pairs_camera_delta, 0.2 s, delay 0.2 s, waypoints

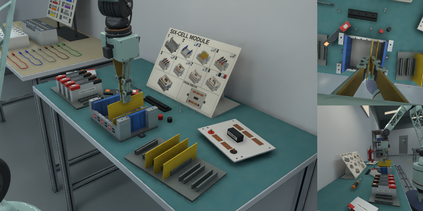R -123 -33 1230, 4 87 50, 63 36 -69, 2. Camera 668, 0 -89 -46

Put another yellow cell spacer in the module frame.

position x=+0 y=+8 z=+2 grip=-2
